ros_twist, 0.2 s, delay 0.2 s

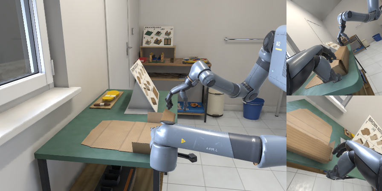R 517 -171 97, -1 0 -100, 96 -26 -1, 60, tips 17 8 123, 27 85 125, 6 85 124, -16 85 121. L 562 165 65, 8 -64 -76, -16 75 -64, 53, tips 17 -12 124, 27 -82 125, 6 -80 124, -16 -81 121. Base. Camera 514 920 489, 15 -94 -29, -99 -16 -1

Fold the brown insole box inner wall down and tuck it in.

right_twist: {linear: {x: 0.014, y: 0.122, z: 0.012}, angular: {x: 0.14, y: -0.52, z: 0.24}}
right_gripper: {position: 0.060}
right_thumb: {thumb_x: 0.000, thumb_y: 0.000, thumb_z: 0.000}
right_index: {index_x: 0.000, index_y: 0.000, index_z: 0.000}
right_middle: {middle_x: 0.000, middle_y: 0.000, middle_z: 0.000}
right_ring: {ring_x: 0.000, ring_y: 0.000, ring_z: 0.000}
left_twist: {linear: {x: 0.000, y: 0.000, z: 0.000}, angular: {x: 0.00, y: 0.00, z: 0.00}}
left_gripper: {position: 0.051}
left_thumb: {thumb_x: 0.000, thumb_y: 0.000, thumb_z: 0.000}
left_index: {index_x: 0.000, index_y: 0.005, index_z: -0.004}
left_middle: {middle_x: 0.000, middle_y: 0.000, middle_z: 0.000}
left_ring: {ring_x: 0.000, ring_y: 0.000, ring_z: 0.000}
cmd_vel: {linear: {x: 0.000, y: 0.000}, angular: {z: 0.00}}
